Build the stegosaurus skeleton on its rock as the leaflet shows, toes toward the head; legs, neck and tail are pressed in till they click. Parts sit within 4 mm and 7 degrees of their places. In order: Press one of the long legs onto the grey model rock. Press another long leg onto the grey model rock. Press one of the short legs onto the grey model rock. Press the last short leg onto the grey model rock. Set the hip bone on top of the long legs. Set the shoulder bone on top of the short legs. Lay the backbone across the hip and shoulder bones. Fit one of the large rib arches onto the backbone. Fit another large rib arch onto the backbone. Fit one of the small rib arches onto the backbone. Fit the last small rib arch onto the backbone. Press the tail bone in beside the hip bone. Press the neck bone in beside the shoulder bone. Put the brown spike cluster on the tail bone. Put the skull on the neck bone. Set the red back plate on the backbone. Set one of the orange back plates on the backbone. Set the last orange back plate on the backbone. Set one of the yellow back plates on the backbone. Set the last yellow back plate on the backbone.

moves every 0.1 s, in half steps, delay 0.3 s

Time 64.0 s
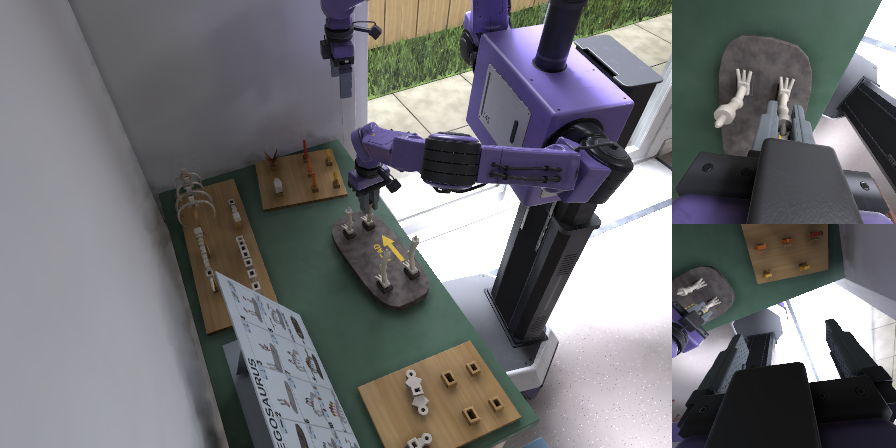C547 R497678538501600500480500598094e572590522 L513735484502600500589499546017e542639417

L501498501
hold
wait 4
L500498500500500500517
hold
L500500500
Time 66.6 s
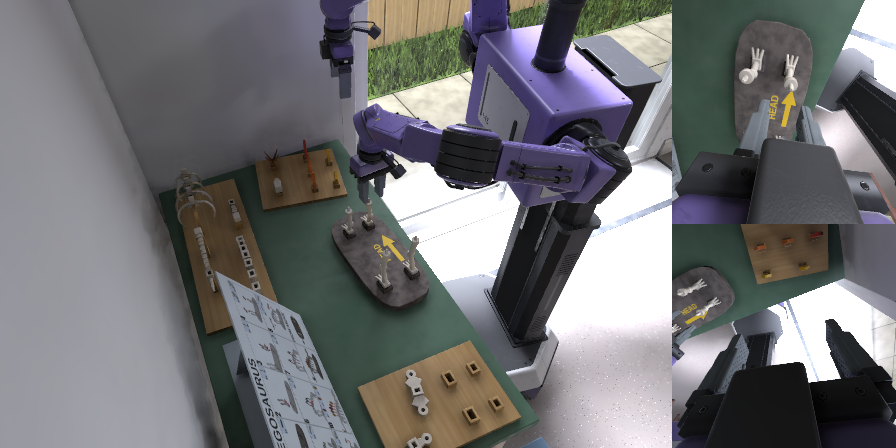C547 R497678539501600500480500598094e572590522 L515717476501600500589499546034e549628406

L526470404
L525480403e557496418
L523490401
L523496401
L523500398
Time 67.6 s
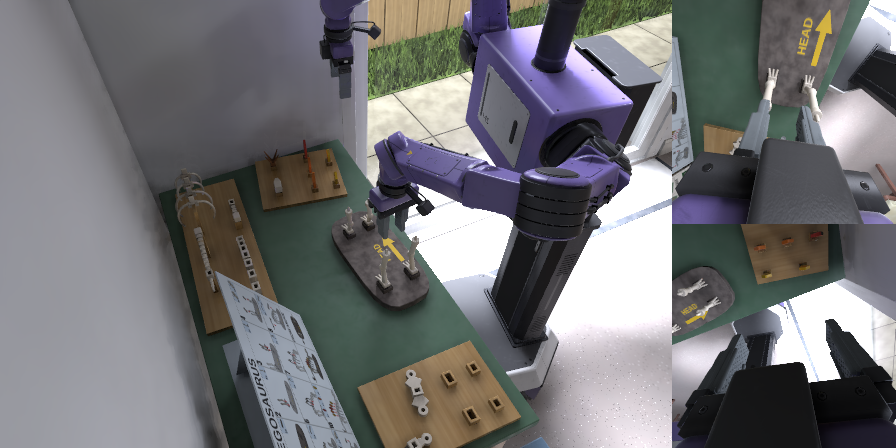C547 R497678539501600500480500598094e572590522 L524710439501600501589499546034e570625377

L518516401499504499500
L516528403499508499500
L513536405499510499505
L511544405499512499500
L509548407499512499500
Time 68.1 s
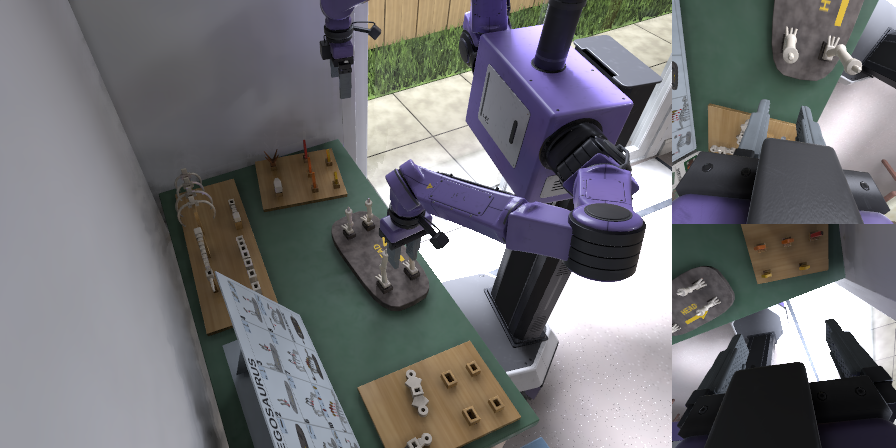C547 R497678538501600500480500598094e572590522 L528711417501600501590499544034e588634362

L506550407499514499500
L508550408500514500500
L508550408499514501500
L508552408499514501500
L508552408497514500500
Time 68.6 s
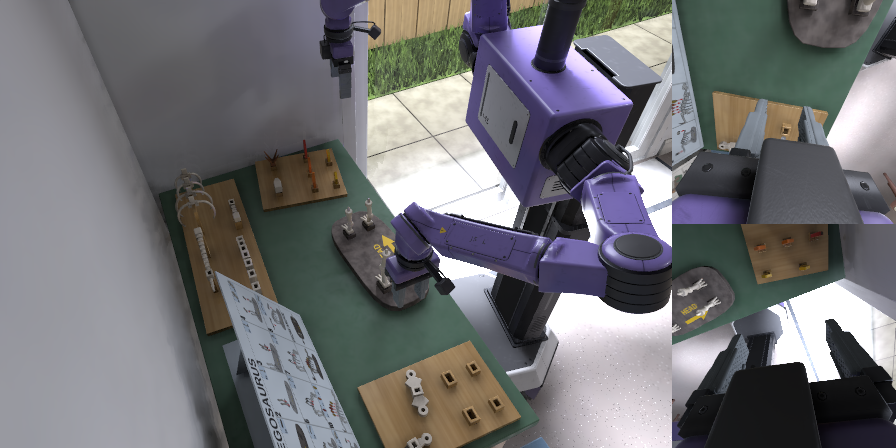C547 R497678538501600500480500598094e572590522 L530721398502600501593498536039e598643357

L506552410499514499500
L506550410500514500500
L506548412499514501500
L508550419499512501500
L508550431499510501500
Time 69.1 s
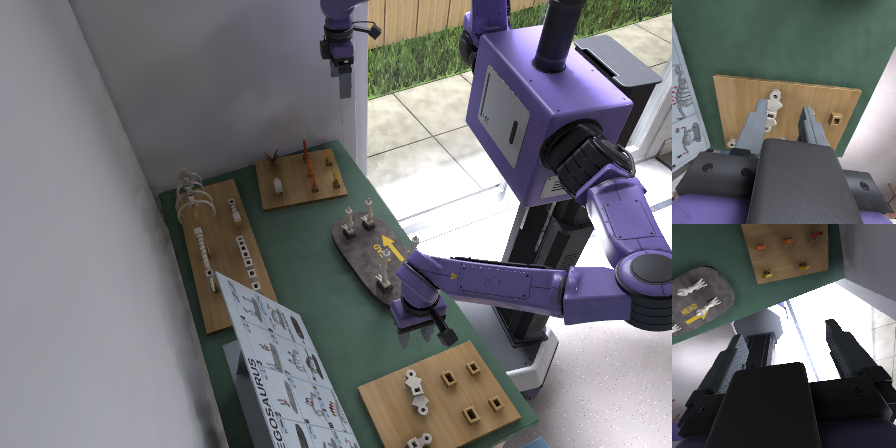C547 R497678538501600500480500598094e572590522 L531730381502600500596498528039e605649355

L505552451500508500500
L503552466
L502550484e486510500
L500546494
L500540500
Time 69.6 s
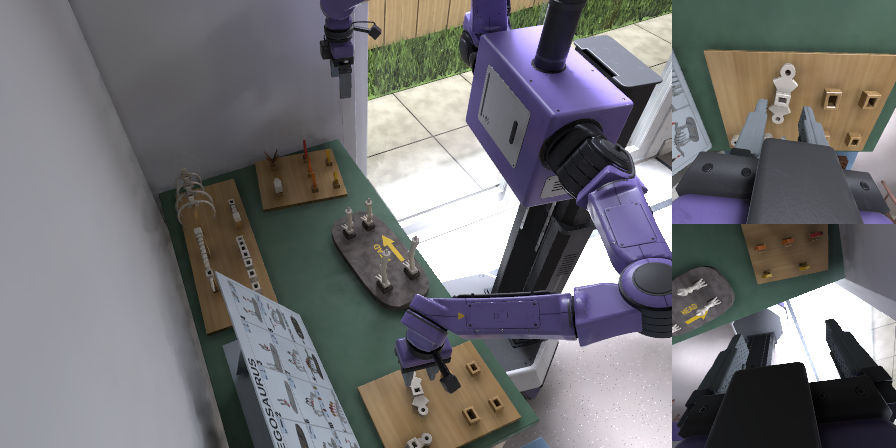C547 R497678538501600500480500598094e572590522 L532741366502600500598498520039e607652354

L500536500499500501500
L500530500
L500526500
L500518500
L500512500
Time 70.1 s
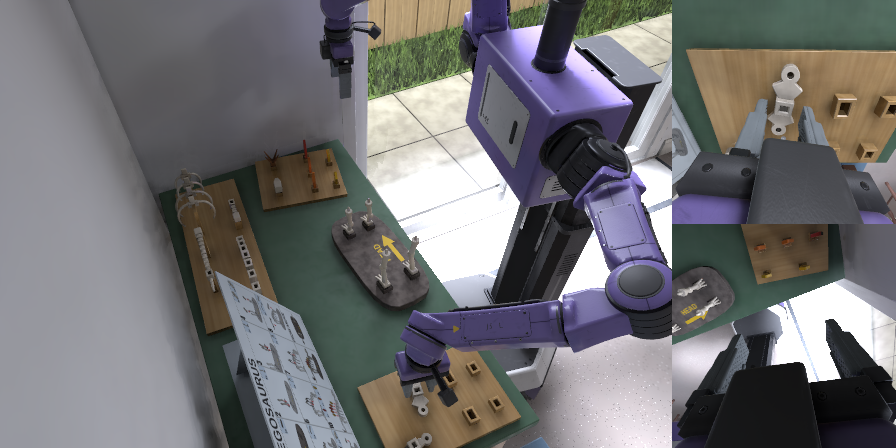C547 R497678538501600500480500598094e572590522 L533749366502600500598498520039e604654355

hold
hold
hold
L501500501
hold
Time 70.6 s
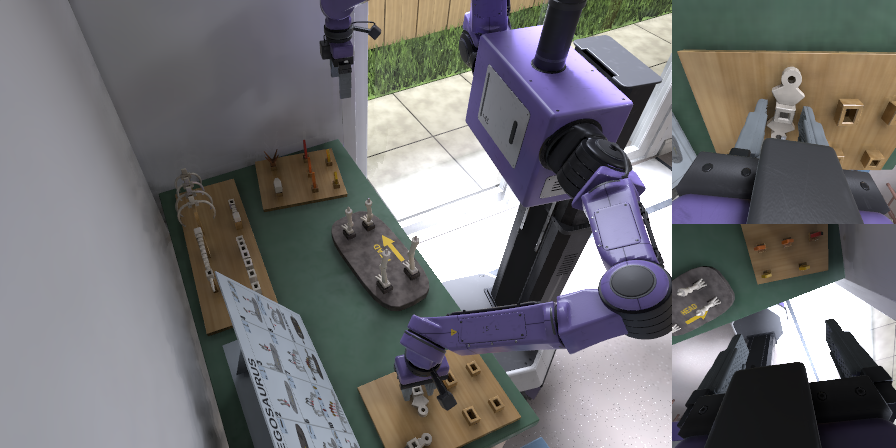C547 R497678538501600500480500598094e572590522 L532752366502600500598498520039e602654355

hold
L500500500500500500461
hold
hold
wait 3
L500500500
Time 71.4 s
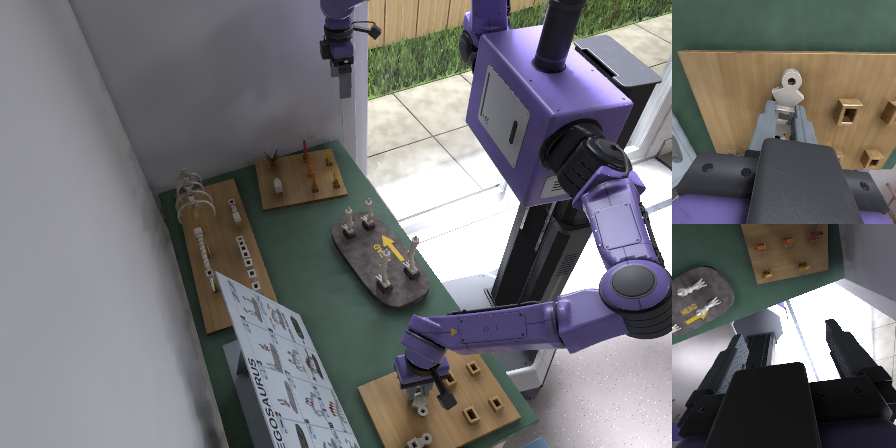C547 R497678539501600500480500598094e572590522 L533752366502600500598498520021e603654355

L500496500
L500490500
L500482500
L501478501
L501476501
L500482500
L499486501
hold
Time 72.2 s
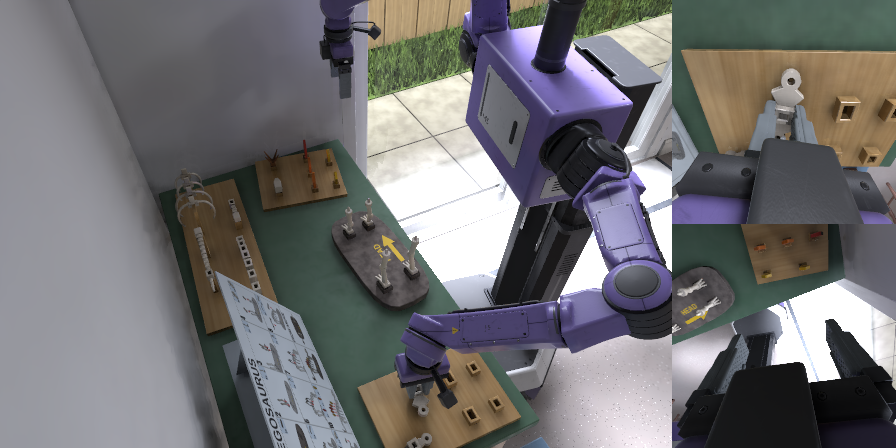C547 R497678538501600500480500598094e572590522 L533750366502600500598499520021e604654355

hold
L500498500
hold
hold
L500492500
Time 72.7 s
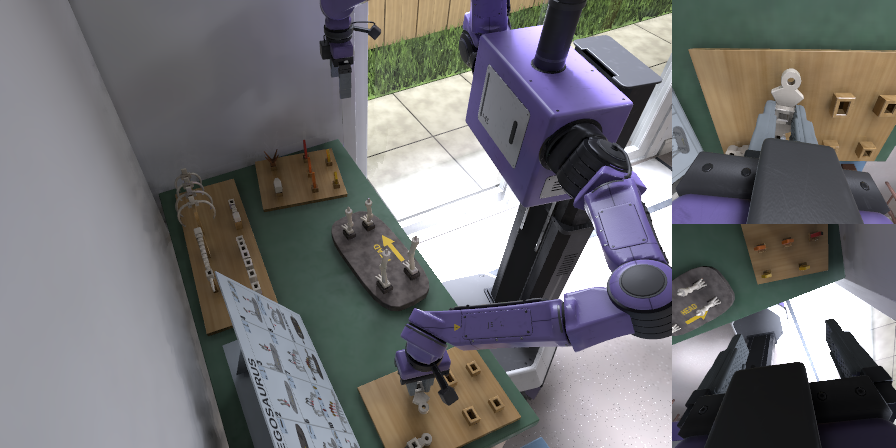C547 R497678538501600500480500598094e572590522 L533747366502600500598498520021e605653355

L500482500
L501466501500498500500
L501454504500496500500
L500446511500490500500
L500446520500482500500
L500452528500470500500
L501460535501462499500
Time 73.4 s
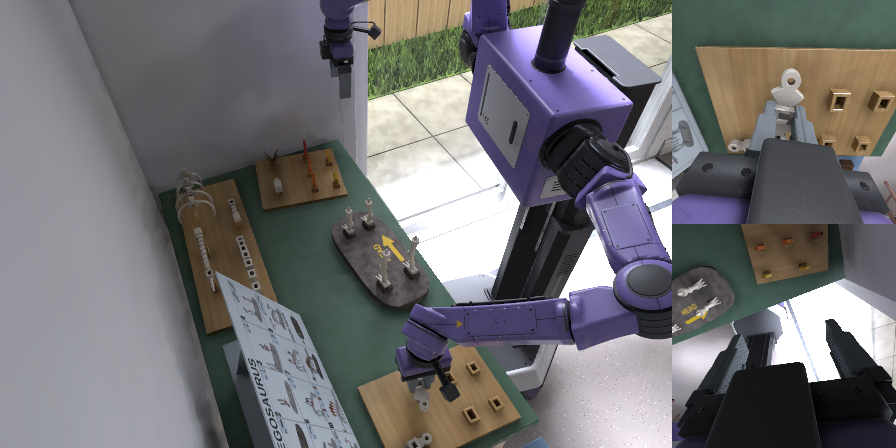C547 R497678538501600500480500598094e572590522 L533742366501600500598499521021e608653354

L500466540501456499500
L500470542501456499500
L500472542500454500500
L501472544500454500500
L501472544500452500500
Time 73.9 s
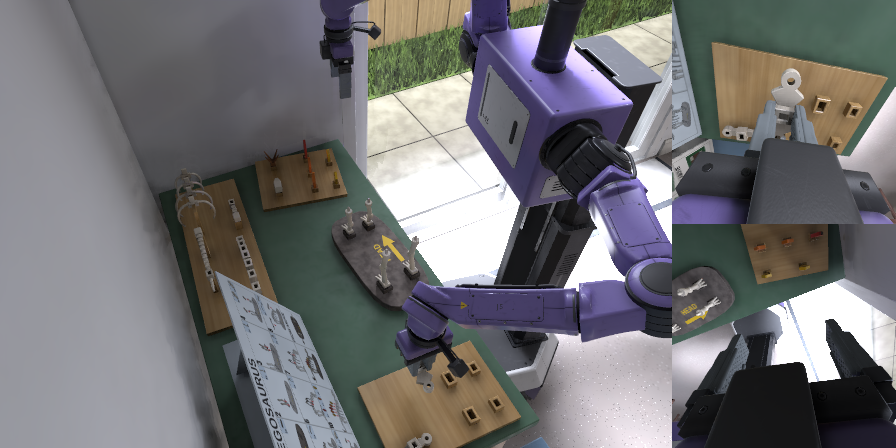C547 R497678538501600500480500598094e572590522 L533733372502600500591499542021e609652354

L501472544500452500500e490492501
L501472544500452500500
L501472544501454499500
L498470544501454499500
L498470544500454500500
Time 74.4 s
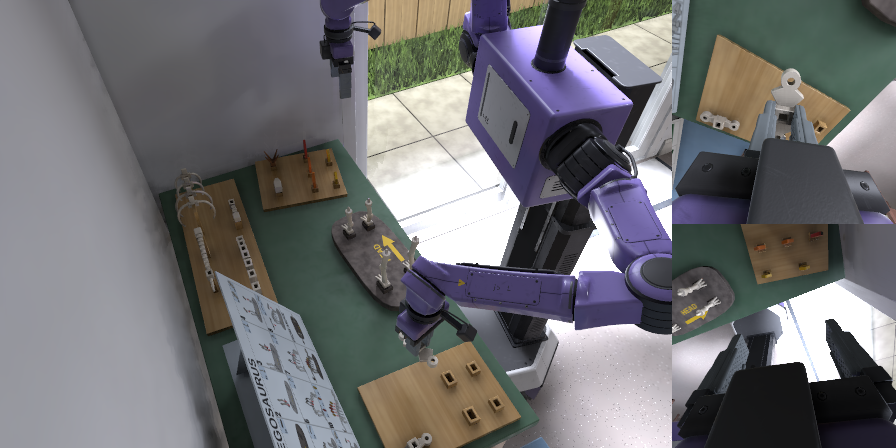C547 R497678538501600500480500598094e572590522 L532728381501600500572499569021e608650355

L500470545500452500500
L501472544500452500500
L501472544500452500500
L501472544501454499500
L498470544500454500500e482480507
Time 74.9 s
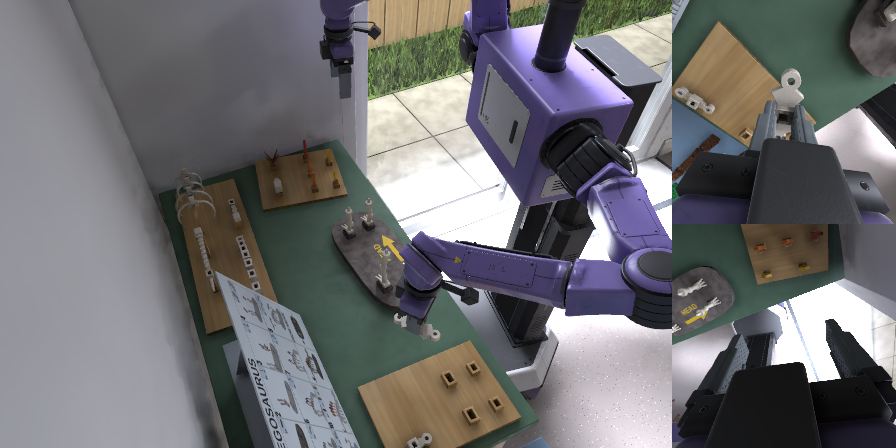C547 R497678538501600500480500598094e572590522 L532722391501600501546499589021e605646355

L500470542500454500500
L500470542500452500500
L501470544500452500500
L501472544501452499500
L501472544500454500500
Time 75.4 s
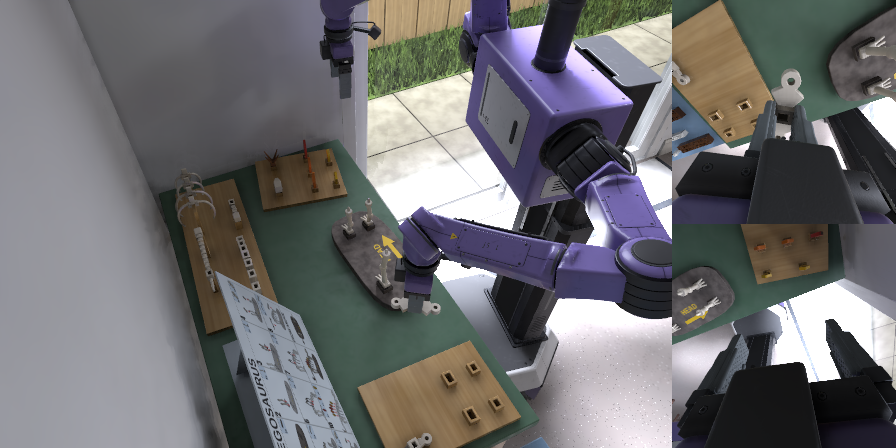C547 R497678538501600500480500598094e572590522 L532717399501600501518499598021e602642356

L501472544501454501500
L501472544501454501500e479470513
L501474544501454501500
L500474545501456499500
L497480548500462500500
